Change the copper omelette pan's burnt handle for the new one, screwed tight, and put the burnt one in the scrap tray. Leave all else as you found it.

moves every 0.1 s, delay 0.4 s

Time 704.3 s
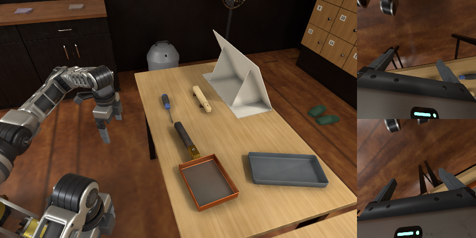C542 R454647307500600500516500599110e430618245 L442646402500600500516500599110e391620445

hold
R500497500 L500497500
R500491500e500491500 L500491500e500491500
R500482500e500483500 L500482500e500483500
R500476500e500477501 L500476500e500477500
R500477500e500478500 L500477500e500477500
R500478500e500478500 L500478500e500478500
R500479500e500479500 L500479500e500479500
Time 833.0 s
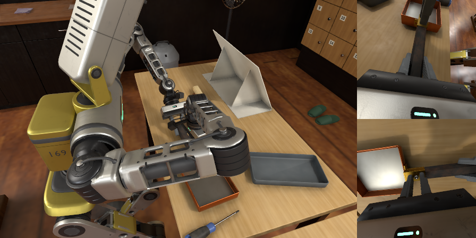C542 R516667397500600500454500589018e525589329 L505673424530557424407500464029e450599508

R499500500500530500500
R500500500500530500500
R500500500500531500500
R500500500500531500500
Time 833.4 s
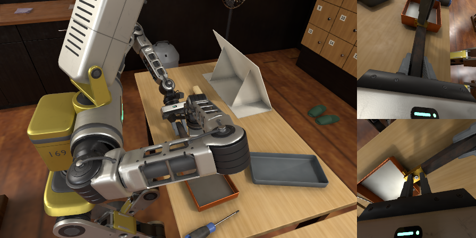C542 R516667397500600500505500600018e525588330 L505673424530557424407500464029e450599508

R500500500500531500500
R501500500500531500500
R501500500500531500500
R500500500500531500500
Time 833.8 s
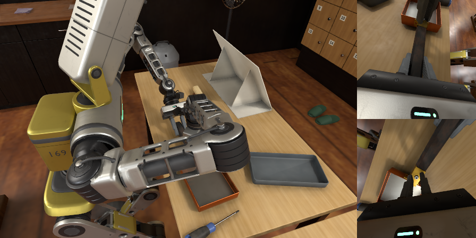C542 R515667397500600500549500587018e524587330 L505673424530557424407500464029e450599508

R499500500500531500500
R499500500500531500500
R500500500500531500500
R500500500500531500500
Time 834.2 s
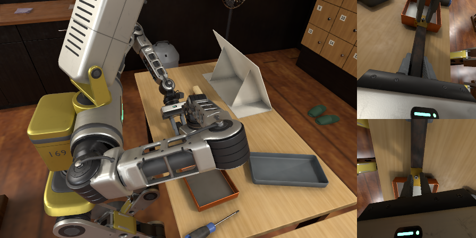C542 R516667397500600500583500556018e524585331 L505673424530557424407500464029e450599508

R500500500500531500500
R500500500500531500500
R500500500500531500500
R500500500500526500500
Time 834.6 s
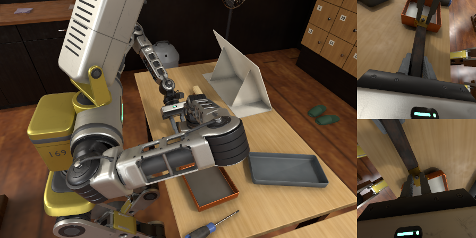C542 R515667397500600500599500513018e523584331 L505673424530557424407500464029e450599508

R500500500500514500500
hold
hold
hold
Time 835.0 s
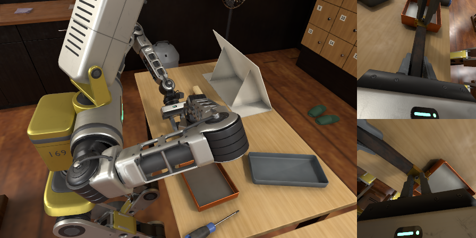C542 R515667397500600500595500467018e522582332 L505673424530557424407500464029e450599508

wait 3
R500500500500500500494
hold
R500500499500500500495
hold
R500500500500500500497
